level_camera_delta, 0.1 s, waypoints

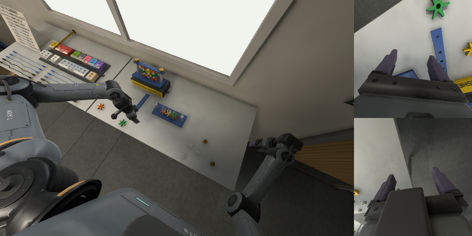R 509 748 90, 0 100 0, 89 0 -46, 94. L -287 750 302, 1 100 0, -45 0 89, 75. Base. Head 28 69. Camera 850, 0 93 36, 100 0 0

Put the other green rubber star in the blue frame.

R500500500 L476510497500490500500 B500500500 E498500
